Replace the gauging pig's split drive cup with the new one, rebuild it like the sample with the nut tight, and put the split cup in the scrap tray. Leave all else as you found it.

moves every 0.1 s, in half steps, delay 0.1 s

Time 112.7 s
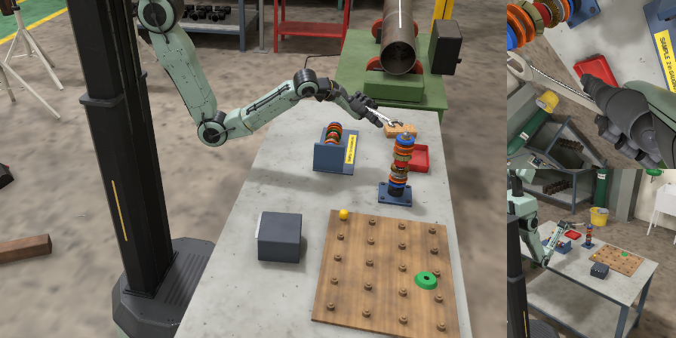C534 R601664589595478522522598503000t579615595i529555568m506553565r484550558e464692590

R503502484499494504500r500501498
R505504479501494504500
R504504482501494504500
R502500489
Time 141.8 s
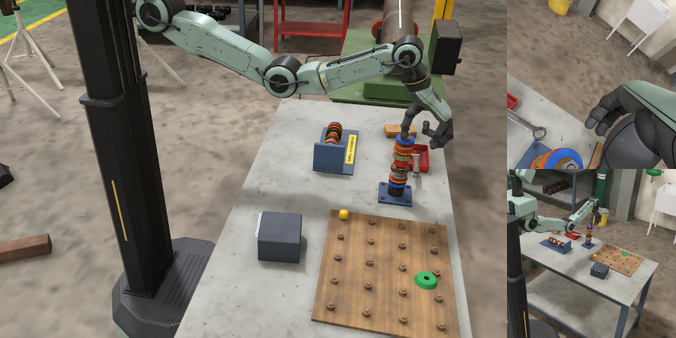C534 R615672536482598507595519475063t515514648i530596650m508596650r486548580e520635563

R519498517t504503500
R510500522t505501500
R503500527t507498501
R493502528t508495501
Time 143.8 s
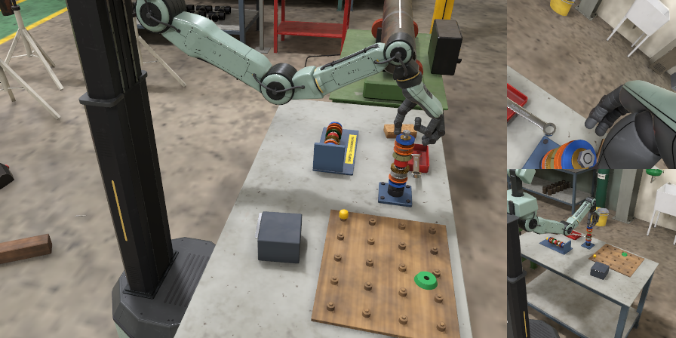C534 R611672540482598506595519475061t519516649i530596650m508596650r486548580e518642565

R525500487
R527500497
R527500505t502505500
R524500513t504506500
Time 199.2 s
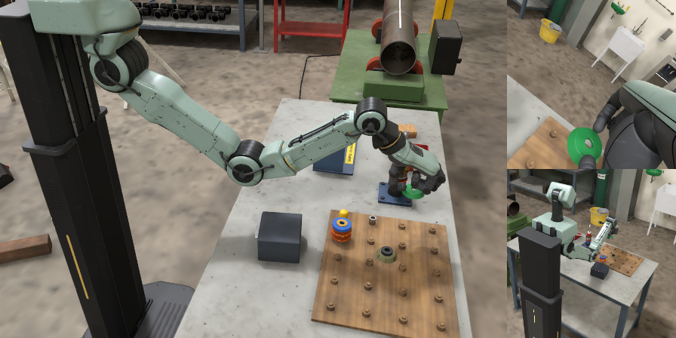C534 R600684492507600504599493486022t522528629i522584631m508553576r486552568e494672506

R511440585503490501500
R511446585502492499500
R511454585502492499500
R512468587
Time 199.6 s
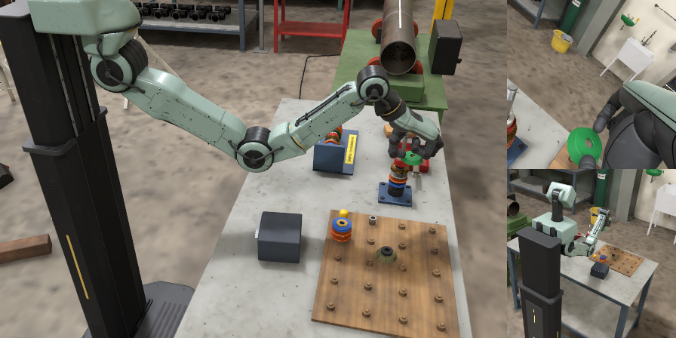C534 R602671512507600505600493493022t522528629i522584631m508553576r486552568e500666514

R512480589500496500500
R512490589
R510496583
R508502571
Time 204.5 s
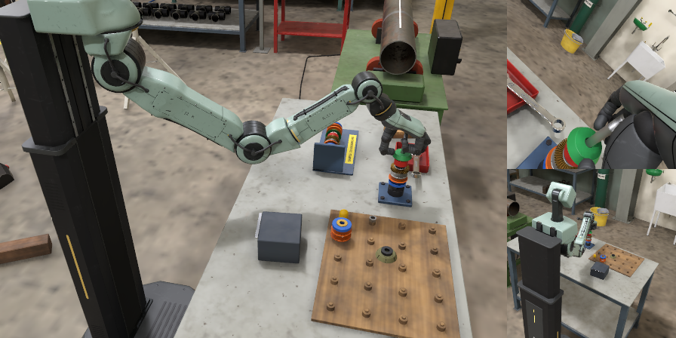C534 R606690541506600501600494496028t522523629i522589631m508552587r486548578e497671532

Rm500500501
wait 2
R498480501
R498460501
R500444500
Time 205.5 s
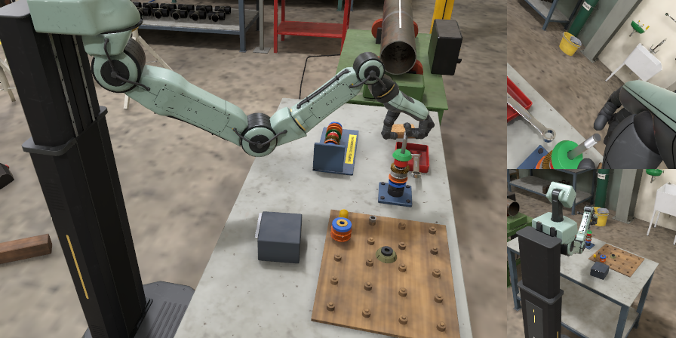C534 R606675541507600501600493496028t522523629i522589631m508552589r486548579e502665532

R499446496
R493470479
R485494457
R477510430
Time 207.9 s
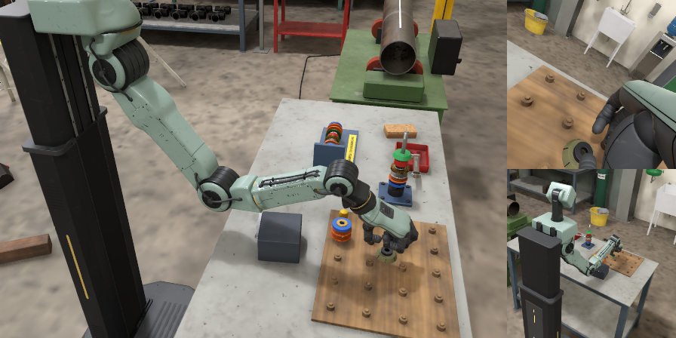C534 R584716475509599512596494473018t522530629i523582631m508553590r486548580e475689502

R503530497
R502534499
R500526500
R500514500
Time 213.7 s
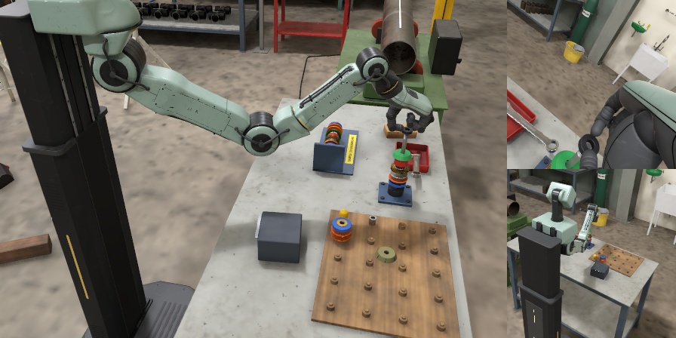C534 R607671541507599513600494495012t522534629i524577631m508553578r486551569e503663528

R498502501
R497500499
R499500496
R501502497
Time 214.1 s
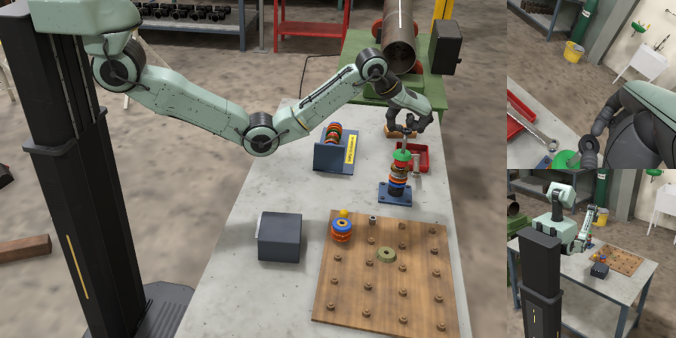C534 R606671542507599513600494495012t522534629i524577631m508553578r486551569e503663529

R502504499
R502504499
R500504500
hold
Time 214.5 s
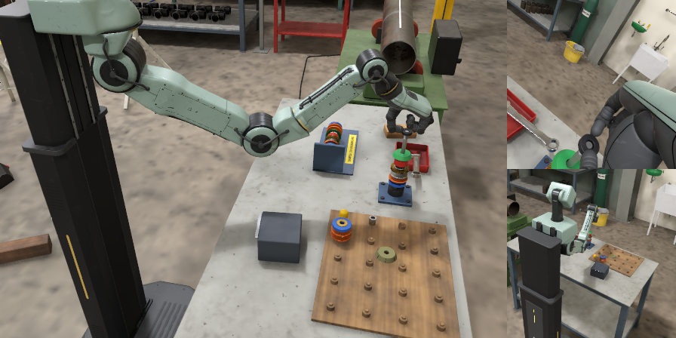C534 R607672541507599513600494495012t522534629i524577631m508553578r486551569e503664528

hold
hold
R500516500
R500532500
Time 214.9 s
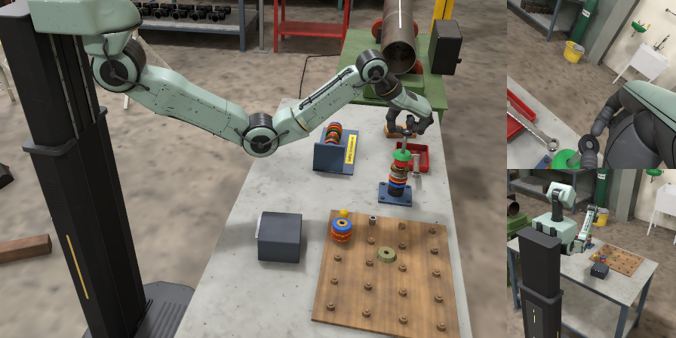C534 R607673541507599513600493495012t522534629i524577631m508553578r486551569e502664528

R500542500
R500544500
R500544500
R500542500
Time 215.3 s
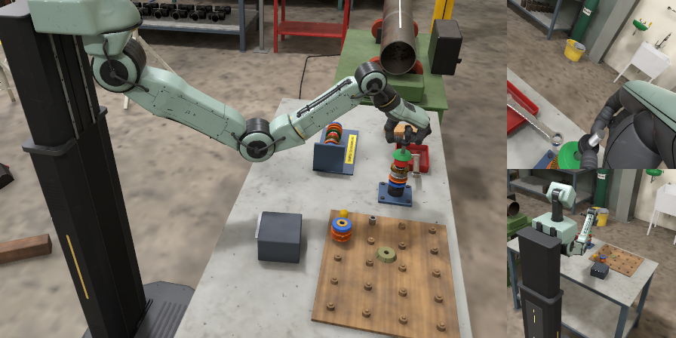C534 R607681541507599513600494495011t522534629i524577631m508553578r486551569e500668528

R500534500
R500522500
R500510500
Ri500497499
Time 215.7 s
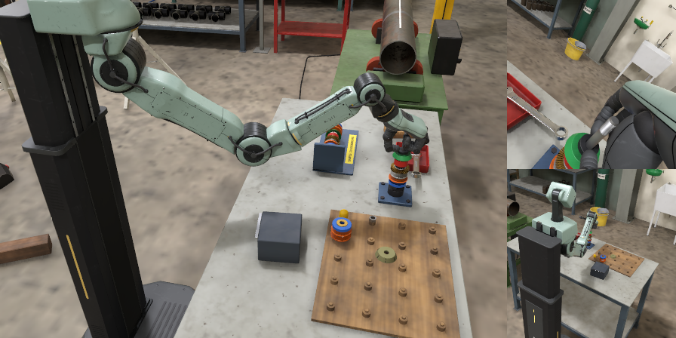C534 R607688541507599513600494495011t522534629i524576631m508553578r486551569e498671528

R500500500t500501500i500499500
Rt500499500i500501500
hold
Rt500498500i500502500
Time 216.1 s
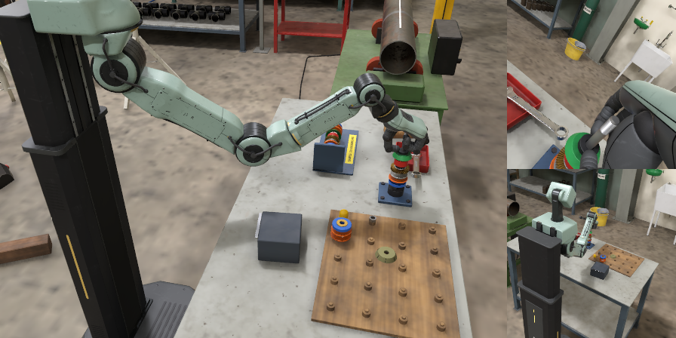C534 R607688541507599513600494495012t522534629i524577631m508553578r486551569e497671528

Rt500496500i499505500m500499505r500498504
Rt500497500m500500507r500499506
Rm500500507r500499507
Rm500500506r500499506
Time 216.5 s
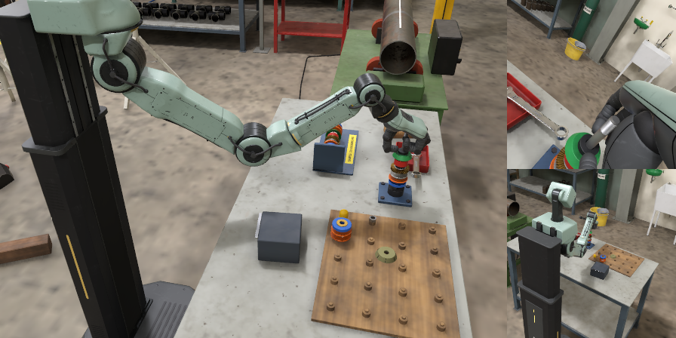C534 R607688541507599513600494495018t522530629i523582631m508553584r486550574e497671528

Rm500500504r500499505
Rm500500503r500499503
hold
hold
R500482500
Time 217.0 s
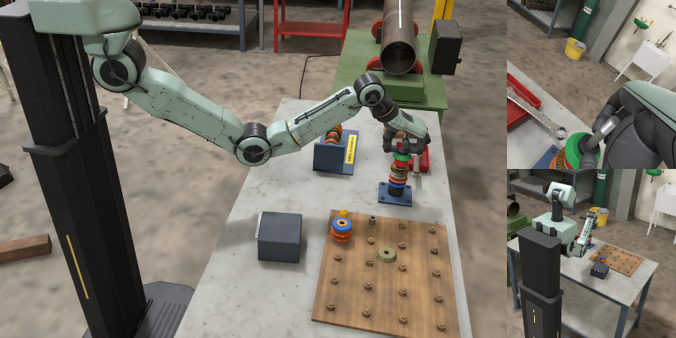C534 R607688541507599513600494495018t522530629i523582631m508552589r486549579e497671528

R500462500
R498444501
R498436501
R500432500
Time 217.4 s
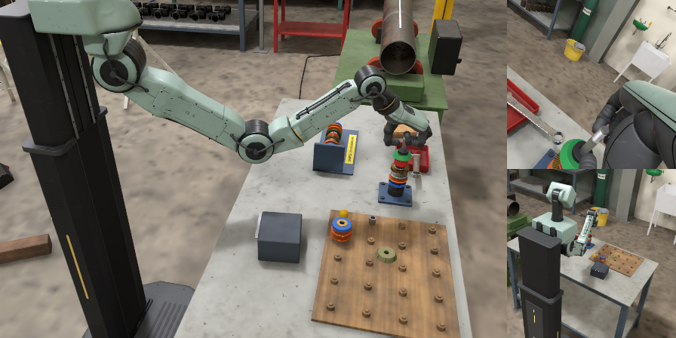C534 R607681541507599513600493495018t522530629i523582631m508553589r486549580e499668528

R500436500
R500444500
R500456500
R500476500
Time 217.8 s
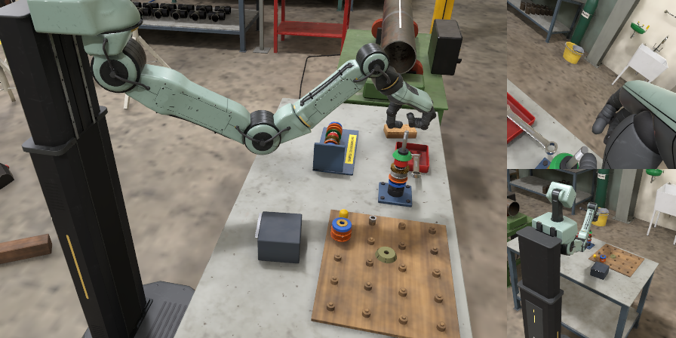C534 R607667542507599513600493495018t522530629i523582631m508553589r486549580e504661529

hold
hold
hold
hold
Rt500499501i500502502m500500501
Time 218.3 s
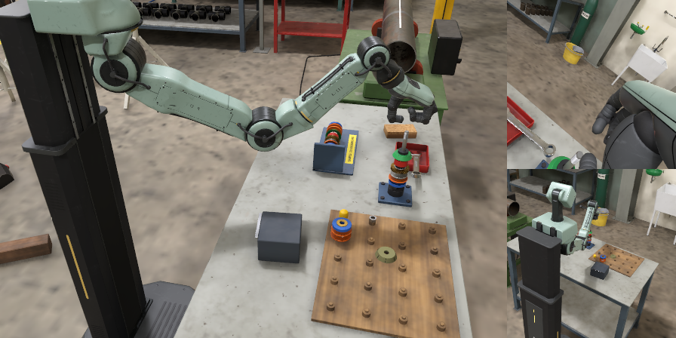C534 R607664542507599513600494495018t522530629i523582631m508553589r486549580e505659529

Rt501493510i500510512m499501514
Rt501479519i501526519m498512538
Rt501466517i505536514m499546554
Rt498466508i507526506m501563544
Rt497479501i506512501m502552520
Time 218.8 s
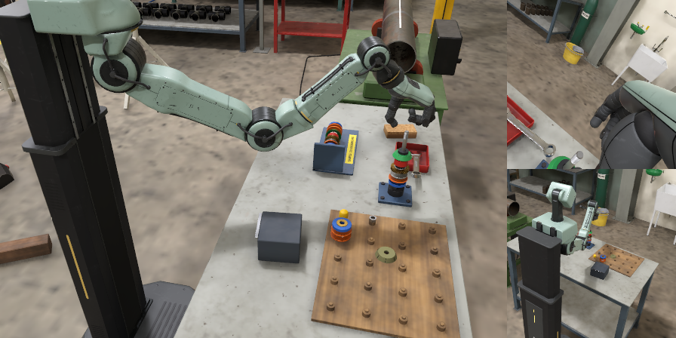C534 R607664542507599513600494495076t523502649i525616650m506579640r486549580e505659529

Ri504505499m502532503
Rt498497499i502503499m501515499
Ri501504499
hold
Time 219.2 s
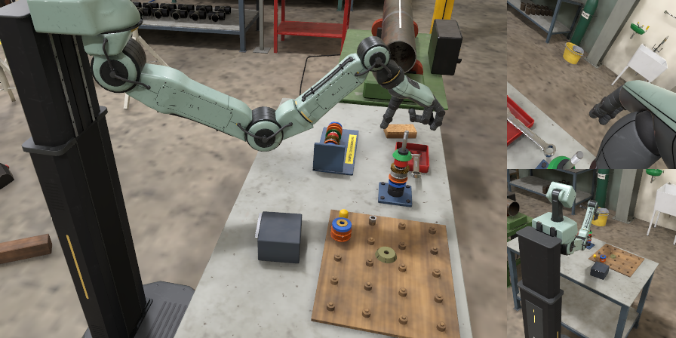C534 R607664542507599513600494495114t520488648i530620651m508623650r486549580e505659529

hold
R500494500
R500482500e500482500
R500466500e500464500
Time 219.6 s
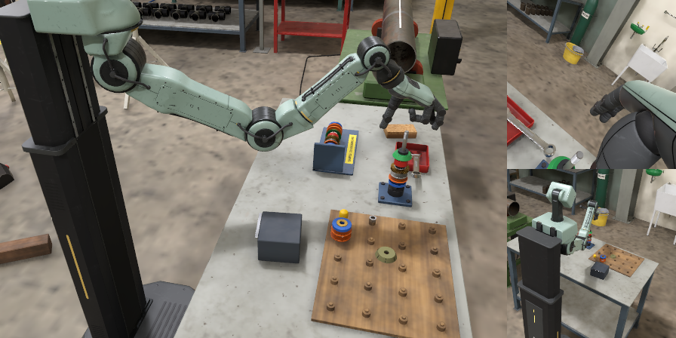C534 R607663542507599513600494495115t519487647i531625649m508626650r486549580e505659529

R498454501e500454500
R498452501e502454499
R500456500e502456499
R500466500e498462501
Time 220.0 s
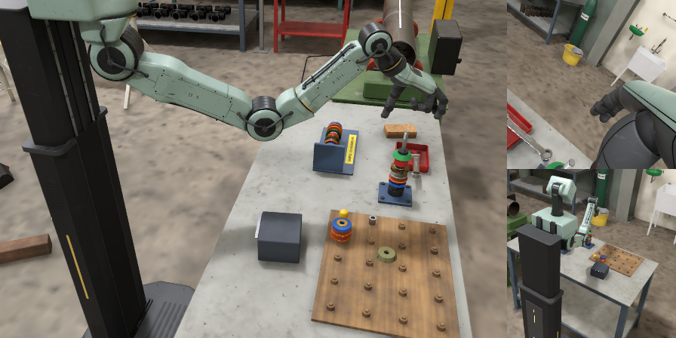C534 R606654542507599513600494495115t519487647i531625649m508626650r486549580e505650529

R500482500
hold
hold
hold
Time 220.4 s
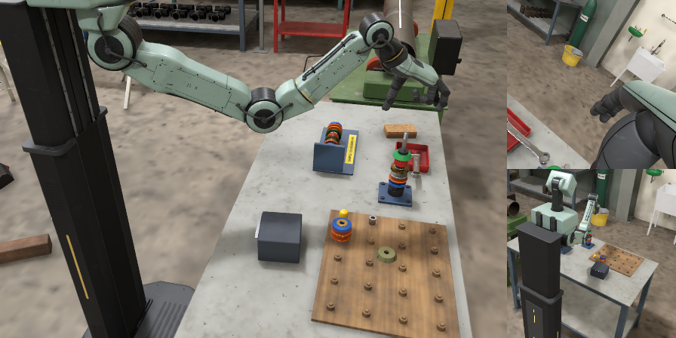C534 R606650542507599513600494495115t519487647i531625649m508626650r486549580e505645529

hold
hold
hold
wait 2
B499500497
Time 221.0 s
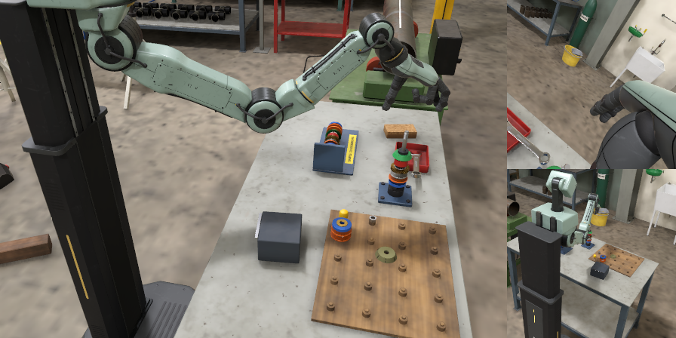C534 R606649542507599513600494495115t519487647i531625649m508626650r486549580e505645529

B497500492
B496500485
B494500479
R499500496 B492500473
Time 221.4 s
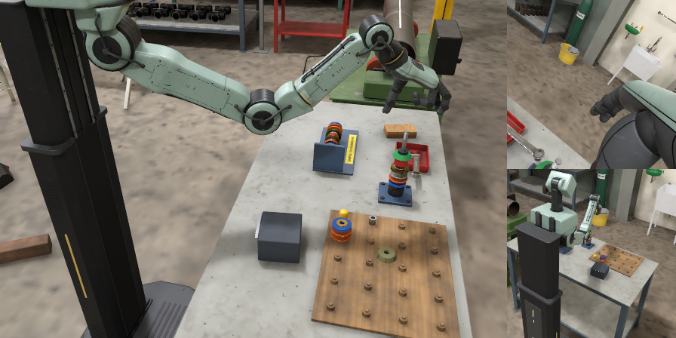C534 R605649535507599513599494492115t519487647i531625649m508626650r486549580e504645526

R499500496 B490500468
B489500463
R499498498 B488500458
B486501454
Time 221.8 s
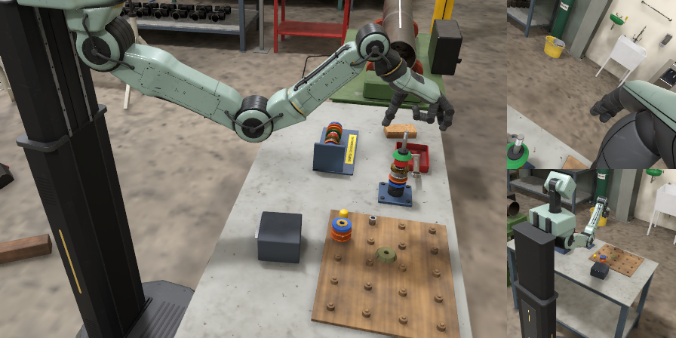C534 R599649511509599512598494480115t519487647i531625649m508626650r486549580e497645514

B484501449
B484501446
B483501443
R499500498 B481501440
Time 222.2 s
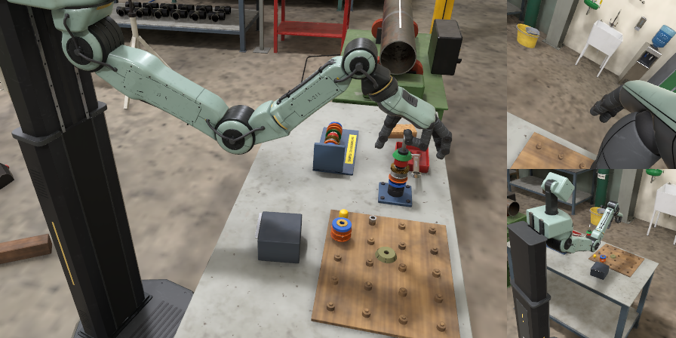C534 R586649479511599510593494464115t519487647i531625649m508626650r486549580e486645499

B480501437
B481501435
B480501433
B479501432
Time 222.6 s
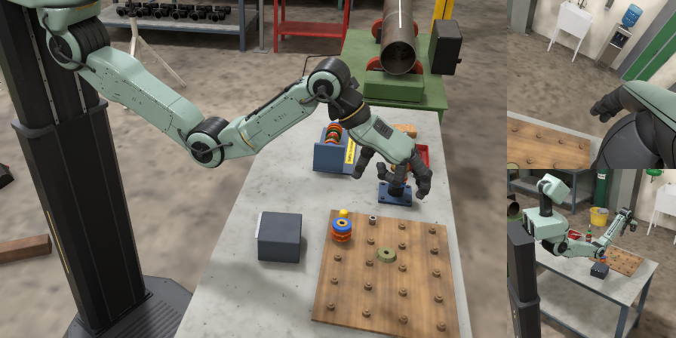C534 R564649445513599508584494446115t519487647i531625649m508626650r486549580e470645485

B479502431
B480502431
B480502434
B480501436
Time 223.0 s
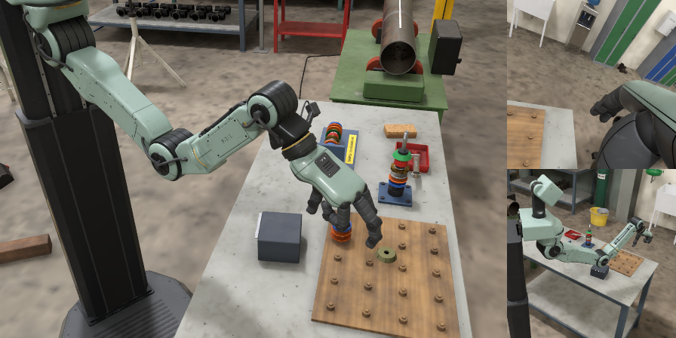C534 R537649417514599506572494431115t519487647i531625649m508626650r486549580e454645475

B480501437
B481501437
B482501439
B483501443
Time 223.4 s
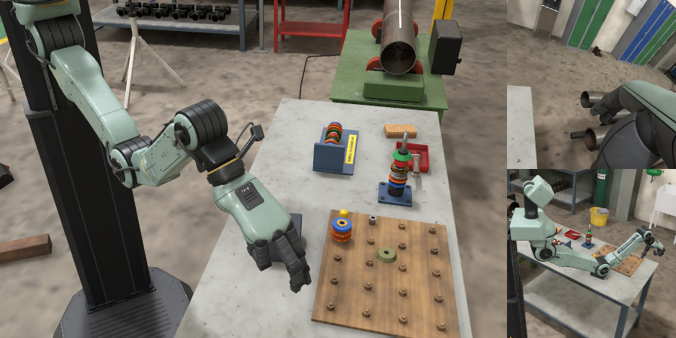C534 R504649395515599503558494419115t519487647i531625649m508626650r486549580e434645468

B484501447
R503500501 B485501451
B486501455
B488501460
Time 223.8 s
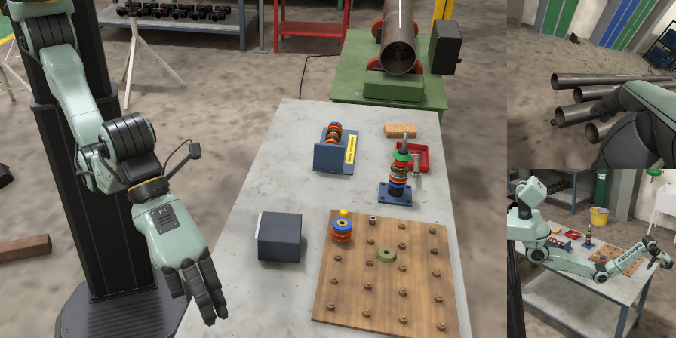C534 R474649381515599500544494410115t519487647i531625649m508626650r486549580e416645464

R501500502 B489501465
B491501470
B493501476
R502500499 B494501482
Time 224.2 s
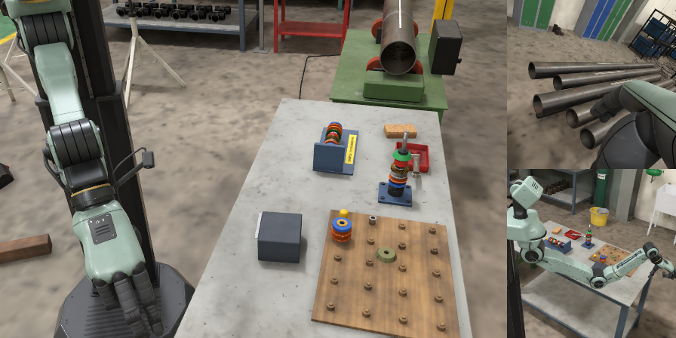C534 R452649375515599499533494406115t519487647i531625649m508626650r486549580e402645464

R502500499 B496501487
R503500501 B498500493
B498500497
B493500499
